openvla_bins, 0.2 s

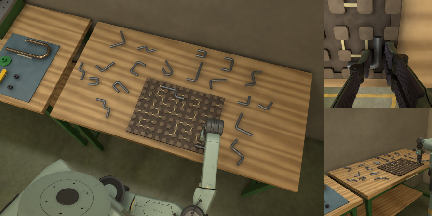R 222 173 1332, 4 39 92, 95 26 -15, 21. Base. Camera 1332, -3 -39 -92

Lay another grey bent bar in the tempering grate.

127 124 120 128 128 128 45 128 128 128
